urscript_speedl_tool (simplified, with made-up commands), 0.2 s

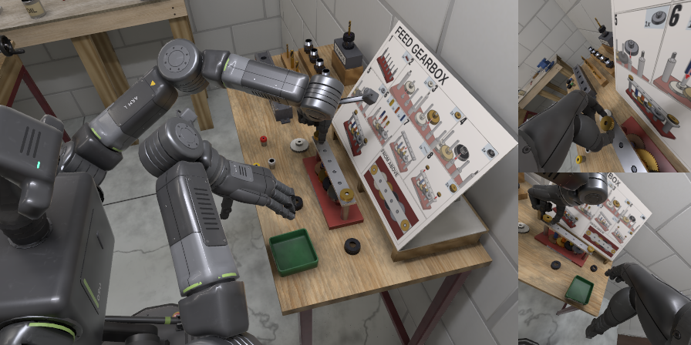R -64 571 423, 0 100 0, 99 0 14, 96, tips 15 -12 123, 21 106 124, 4 106 125, -13 107 122, -28 104 102. L 86 670 714, 0 100 0, 5 0 -100, 16, tips 14 -26 124, 14 -69 126, 7 -44 63, -10 -43 56, -22 -42 51. Base. Camera 782, -8 74 66, 99 10 0

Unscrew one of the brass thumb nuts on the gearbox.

right: speedl(in_tool([-0.002, -0.001, -0.001, 0.00, 0.00, 0.00]), a=5)
right: rq_move(0)
right: set_thumb([0.000, 0.000, 0.000])
right: set_index([0.000, 0.000, 0.000])
right: set_middle([0.000, 0.000, 0.000])
right: set_ring([0.000, 0.000, 0.000])
right: set_little([0.000, 0.000, 0.000])
left: speedl(in_tool([0.000, -0.003, 0.001, 0.00, 0.00, 1.12]), a=5)
left: rq_move(203)
left: set_thumb([0.000, 0.007, 0.000])
left: set_index([0.003, -0.017, -0.001])
left: set_middle([0.000, 0.000, 0.000])
left: set_ring([0.000, 0.000, 0.000])
left: set_little([0.000, 0.000, 0.000])
set_base([0.000, 0.000, 0.00])
